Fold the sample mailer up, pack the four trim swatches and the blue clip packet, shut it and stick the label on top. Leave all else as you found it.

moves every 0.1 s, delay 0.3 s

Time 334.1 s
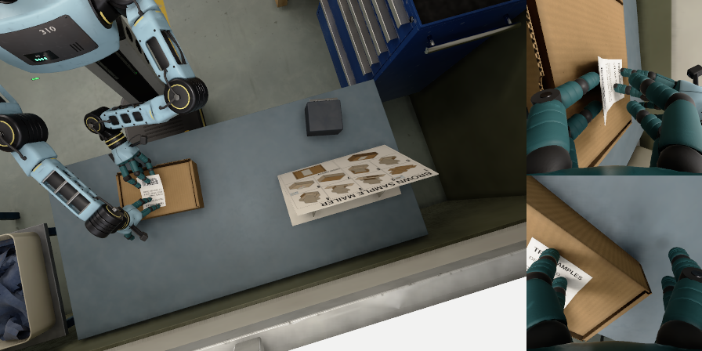C583 R399754241501600501439502421112t519434631i519566631m481566631r481434631e346684296 L404746273546548425501416446030t518523631i519477631m481477631r481523631e449692325

L498499512t500501500i500499500m500499500r500501500
Rt500505501r500504502 L501493519503502504500
L505488525507504509500t500502500m500498500r500502500
L509483527511506514500r500501500e538481521
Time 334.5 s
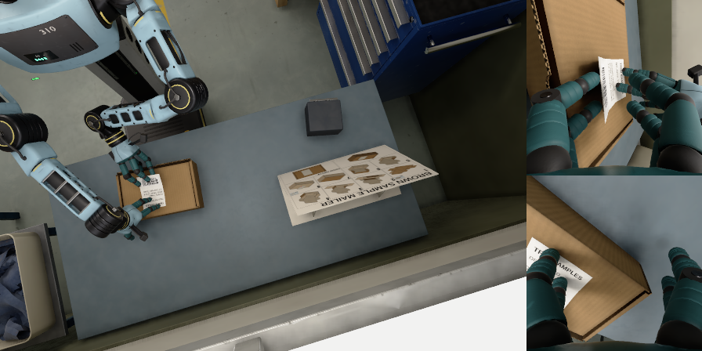C583 R399754240501600501439502421112t519434631i519566631m481566631r481434631e346684296 L403746276546548425501416446030t518523631i519477631m481477631r481523631e449693325

L511481526513507517500t500502500i500498500m500498500r500502500e544477528
L514480524514507518500
L519479522515507517500t500503500i500496500m500496500r500504500
Rt501504502 L531478518516505514500r500503500
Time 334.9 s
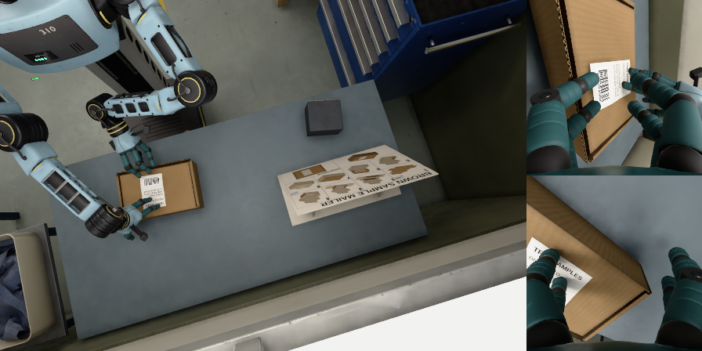C583 R399754241501600501439502421112t518434631i519566631m481566631r481434631e347684296 L405742284534561428508422438033t518525631i519476632m481476631r481525631e459688331

L545478514517503511500t500505500i500495500m500495500r500505500
L556479511517502509500
Rt500504502 L561481509517501507500t500505500i500495500m500495500r500505500
L562482508517500506500t500504500m500496500r500504500
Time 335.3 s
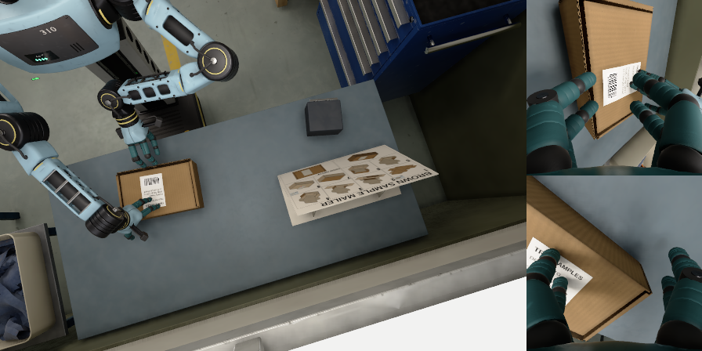C583 R399754241501600502439502421112t519434631i519566631m481566631r481434631e347684296 L414735291518577439516436425040t518528631i519472632m481472631r481528631e475679348

Rt500503502r500503501 L562483509516500505500t500505500i500495500m500495500r500505500
L562486511514500505500t500505500i500494500m500494500r500506500
L561489515513500504500t500505500i500494500r500506500
L560493519511500503500t500506500i500493500m500493500r500507500
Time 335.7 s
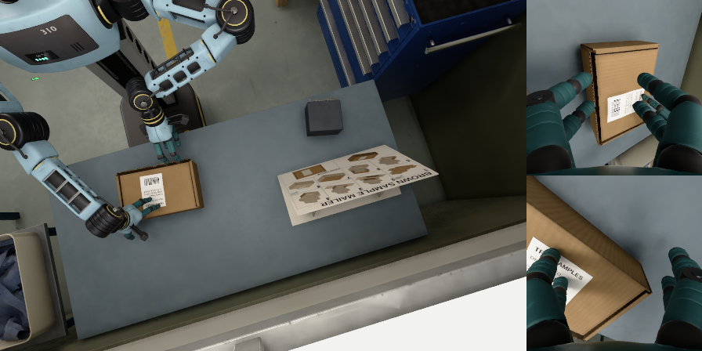C583 R399754241501600501439502421112t519434631i519566631m481566631r481435631e347684296 L435730295511588455520453414050t518533631i519468632m481467631r481533631e483672371

L558494520510500502500t500505500
Rt500504501r500503501 L549496518507500501500t500505500i500494500m500494500r500505500
L538496514505500500500
L522498509
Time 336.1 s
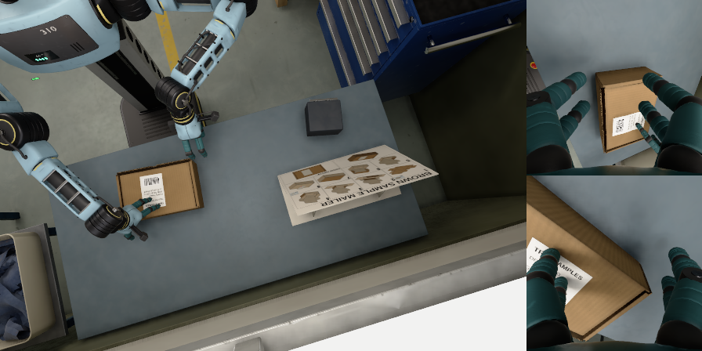C583 R399754241501600501439502421112t519434632i519566631m481566631r481434631e347684296 L455727301507594467521466408063t518540631i519461632m481461631r481539631e484671387

Rr500502501 L510499504502499499500
Lr500501500
Rt501503501
hold
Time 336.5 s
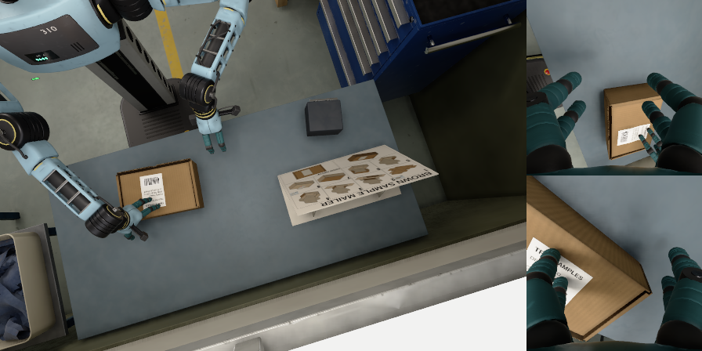C583 R399754241501600501439502421112t518434631i519566631m481566631r481435631e347684296 L465726305506595471521470407069t518543631i519457632m481457631r481542631e483671393

hold
R498497501t500503501e492503494
R497492501e482504487
R495488507498507501500e463511477
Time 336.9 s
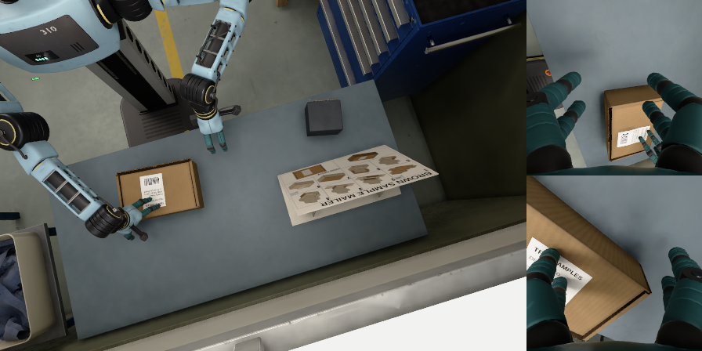C583 R399754241501600501439502421112t519434631i519566631m481566631r481434631e347684296 L465726305507596472522471407070t518543631i519457632m481457631r481543631e483671393

R491486516499513501500r500501500e454514474
R488489524499518500500t500498499r500499499e454515478
R487493527500520500500r500498499e462514485
R488497527501521500500
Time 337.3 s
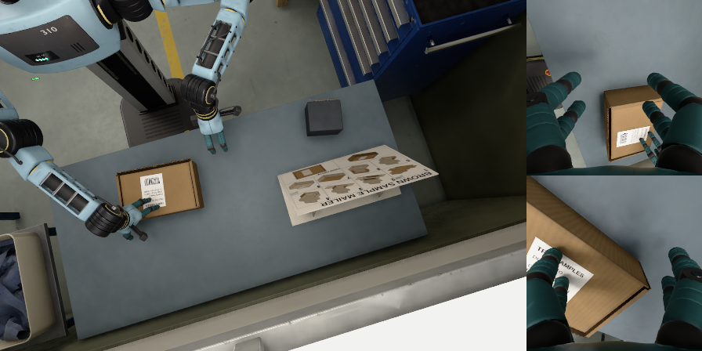C583 R398751242500600500434500425112t519437632i519566631m481566631r481436632e337687290 L465726304507596472522471407070t518543631i519457632m481457631r481543631e483671393

R489499526501521500500
R491500526501521500500
R491499527501521500500
R491500527501521500500
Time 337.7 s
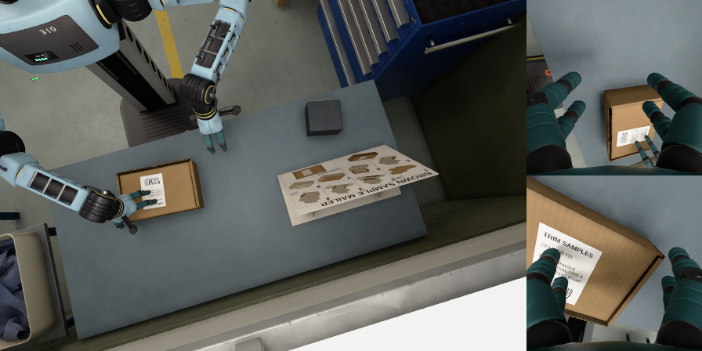C583 R394749250500600499419499442112t519434631i519566631m481566631r481435631e325691285 L465726304507596472522471407070t518543631i519457632m481457631r481543631e483671393

R490500526501521500500
R490503526501521500500
R491506525501519500500
R493509519501514500500
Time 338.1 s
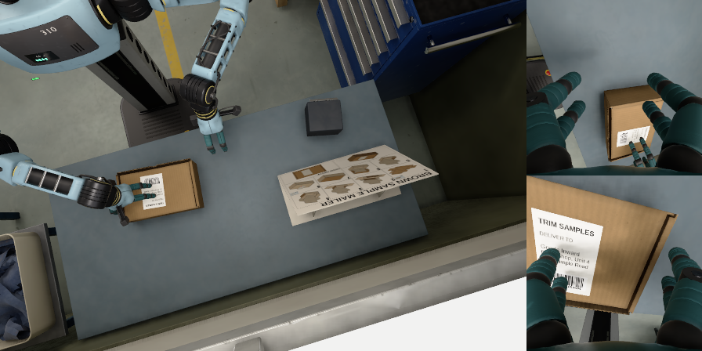C583 R392749259500600499407500463112t519434631i519566631m481566631r481434631e319695284 L465726304507596472522471407070t518543631i519457632m481457631r481543631e483671393

R495510511
R497509505
R498508502
R499507501
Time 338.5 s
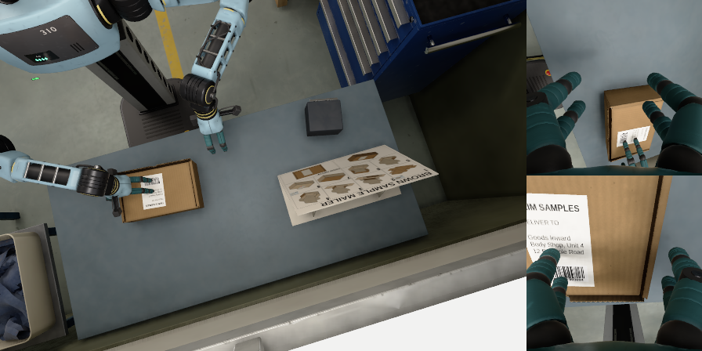C583 R390752265500600500402500480112t519434631i519566631m481566631r481434631e315698285 L465726304507596472522471407070t518543631i519457632m481457631r481543631e483671393

R499505501
hold
hold
hold
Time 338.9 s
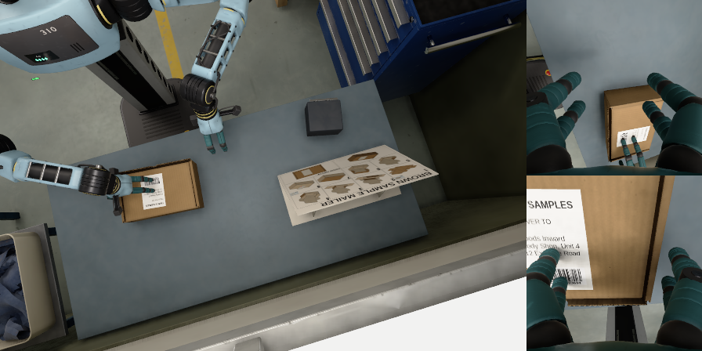C583 R389754266501600500402501481112t519434631i519566631m481566631r481434631e315699285 L465726304507596472522471407070t518543631i519457632m481457631r481543631e483671393

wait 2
R500498501t499500501
R499491501
R496476501
R490462500 L499499501
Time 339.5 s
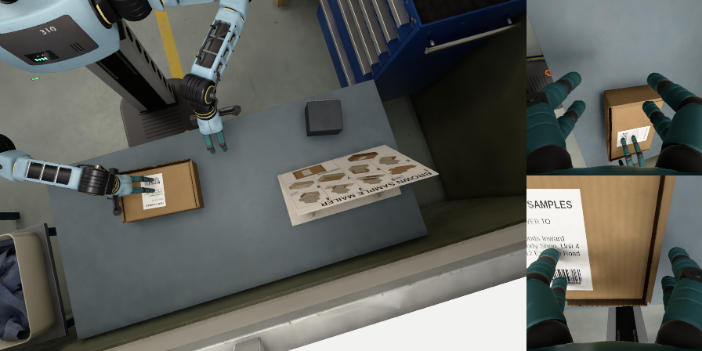C583 R389754266501600500402501481112t519434631i519566631m481566631r481434631e314699285 L465726304507596472522471407070t518543631i519457632m481457631r481543631e483671393

R478459498
R466463496t501500500
R456472495e464495496
R450477494
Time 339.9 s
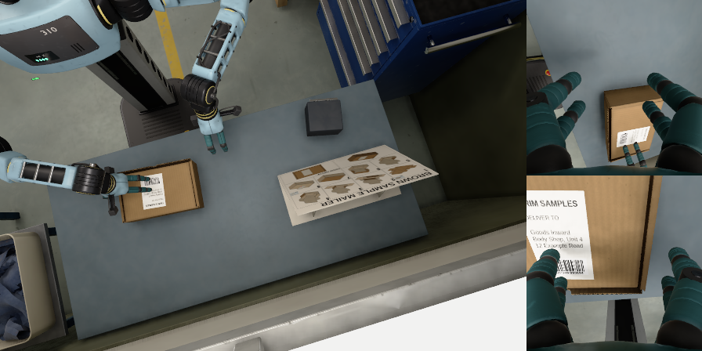C583 R387744265500600500402500481112t518434632i519566631m481566631r481434631e312696283 L465726304507596472522471407070t518543631i519457632m481457631r481543631e483671393

R448481493
R446483494e453486500
R446483494e453483502
R446483494
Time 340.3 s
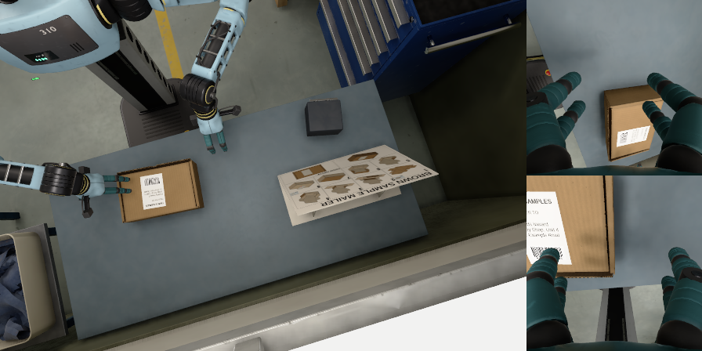C583 R372736263501600500402501481112t519434632i519566631m481566631r481434631e298694282 L465726304507596472522471407070t518543631i519457632m481457631r481543631e483671393

R446483493
R446484494
R454486495
R464489496
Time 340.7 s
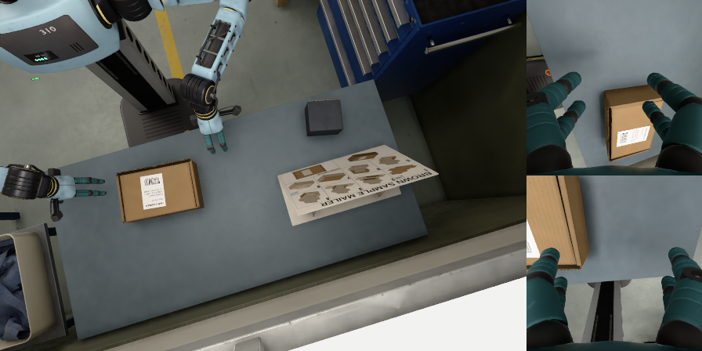C583 R355730261501600500402500481112t519434632i519566631m481566631r481434631e282689283 L465726304507596472522471407070t518543631i519457632m481457631r481543631e483671393

R479493498
R489496499
hold
hold
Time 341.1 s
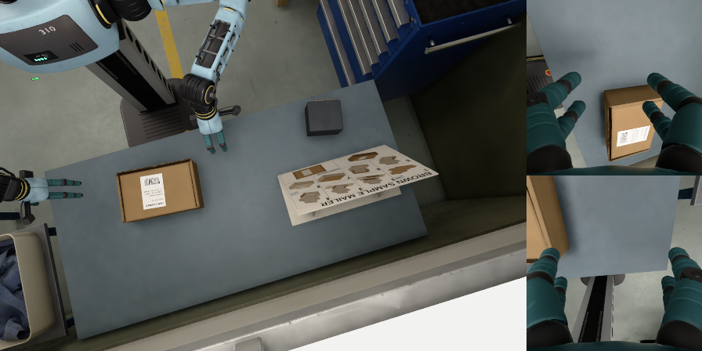C583 R342727259501600500402501481112t519434632i519566631m481566631r481434631e272686287 L465726304507596472522471407070t518543631i519457632m481457631r481543631e483671393

hold
hold
hold
hold
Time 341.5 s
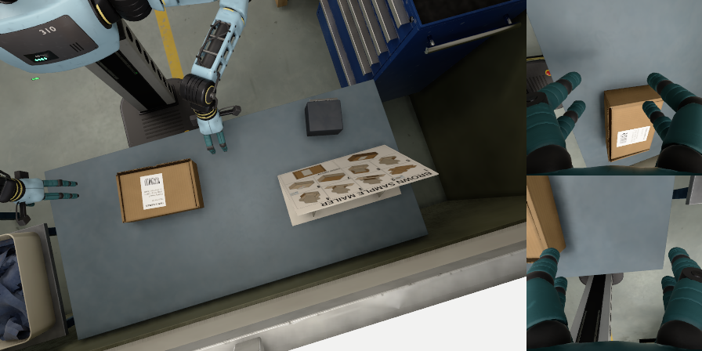C583 R342726259500600500402500481112t519434632i519566631m481566631r481434631e272686287 L465726304507596472522471407070t518543631i519457632m481457631r481543631e483671393

hold
hold
hold
hold
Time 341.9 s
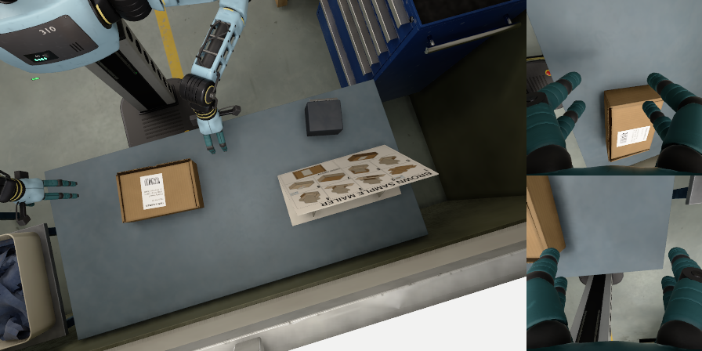C583 R341726259500600500402500481112t519434632i519566631m481566631r481434631e272686287 L465726304507596472522471407070t518543631i519457632m481457631r481543631e483671393

hold
hold
hold
hold
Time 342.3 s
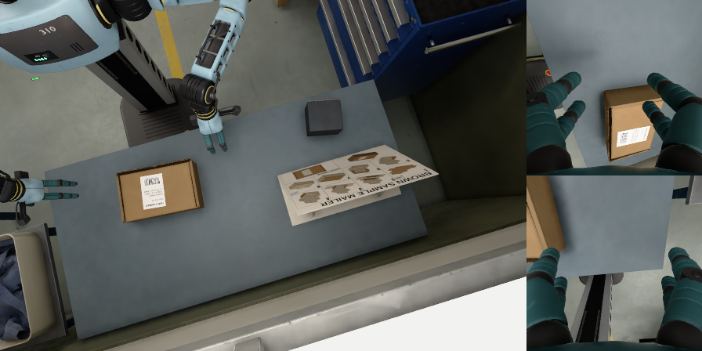C583 R342726259500600500402500481112t519434632i519566631m481566631r481434631e272686287 L465726304507596472522471407070t518543631i519457632m481457631r481543631e483671393

done
